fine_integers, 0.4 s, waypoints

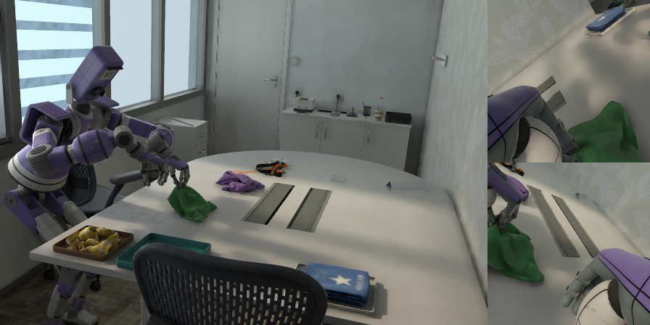R 578 -228 210, 6 6 -100, 71 70 9, 27, tips 15 26 124, 21 68 125, 4 67 125, -13 69 122. L 569 44 117, 17 -1 -99, -98 9 -17, 0, tips 16 -35 125, 20 -50 125, 8 -49 126, -13 -47 122. Base. Camera 1395 -1856 782, -27 93 -26, 96 29 6
57769,-22760,20997,12021,28646,1251,2697,1489,2561,12436,2112,6782,12537,381,6734,12543,-1294,6856,12197,56888,4424,11656,-20332,22324,-1897,0,1599,-3538,12527,1988,-5014,12547,790,-4932,12633,-1285,-4740,12183,0,0,0

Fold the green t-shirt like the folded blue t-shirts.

58368,-22772,19760,12024,28637,1248,2678,1484,2575,12434,2086,6831,12552,379,6729,12545,-1291,6860,12194,52823,4536,7502,-20556,22541,-1393,0,1860,-6785,11102,1939,-3241,11789,455,-3996,12109,-1282,-4725,12176,1,-15,-1
